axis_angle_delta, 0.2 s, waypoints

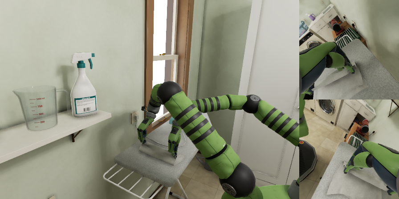R 411 342 935, 6 -6 -100, -65 75 -8, 0, tips 16 33 146, 15 49 144, 7 35 72. L 573 481 940, 6 -6 -100, 65 -75 9, 0, tips 17 -33 146, 16 -49 145, 7 -36 68. Camera -413 670 1487, 94 -21 -27, -21 -98 1

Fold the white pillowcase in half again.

right position: 1.8 -2.2 -2.0; rotation: -0.11 0.08 -0.99 0.8; thumb: -0.1 1.2 -0.1; index: 0.2 -1.3 -0.6; middle: 0.1 0.0 -0.4
left position: 2.3 -2.7 -2.4; rotation: -0.10 -0.06 -0.99 0.7; gripper: 0.0; thumb: -0.1 -1.3 -0.1; index: 0.2 1.4 -0.6; middle: 0.0 0.0 -0.2
